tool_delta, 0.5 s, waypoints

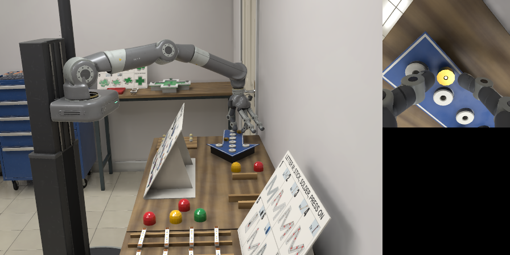R 222 626 2131, 2 100 -2, 65 -3 -76, 30, tips 0 -28 175, 30 124 157, 0 26 178, -30 125 157. Base. Camera 700, -1 28 96, 100 3 0

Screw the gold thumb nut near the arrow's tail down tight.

R500500506500500501492t500504500i500499501m500495500r500501500 B500500500
